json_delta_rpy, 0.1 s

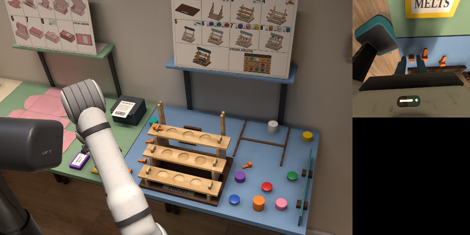R 502 137 27, -13 -35 -93, 94 -35 0, 27. Base. Camera -417 -141 1090, 75 4 -66, -4 -99 -11

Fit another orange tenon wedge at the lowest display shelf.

{"arm": {"position": {"x": -0.1, "y": 0.7, "z": -2.6}, "rotation": {"roll": 0.0, "pitch": 0.1, "yaw": 0.5}}}
